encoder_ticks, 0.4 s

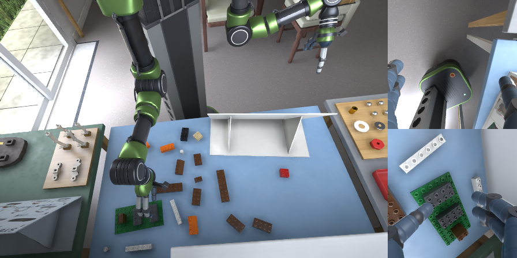R joints 41 -5 106 3 -111 4, 381 -475 103, 37 -32 -87, 61 -63 49, 53, tips 0 -36 146, 12 34 147, -12 35 146. L joints 54 -7 119 42 -106 105, 328 441 177, 0 0 -100, 82 -58 0, 126, tips 0 75 145, 12 -74 147, -12 -74 147. Torso joints 680. Base. Camera 634 -374 863, -46 24 -86, 60 79 -10
2515,1986,3257,2080,782,2097,53,0,-36,146,12,34,147,-12,35,146,2664,1967,3407,2528,837,3246,126,0,75,145,12,-74,147,-12,-74,147,680,0,0,2048

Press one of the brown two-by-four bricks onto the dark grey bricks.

2424,1981,3260,1964,780,1934,53,0,-36,146,12,34,147,-12,34,146,2664,1967,3406,2528,837,3246,126,0,75,145,12,-74,147,-12,-74,147,680,0,0,2048
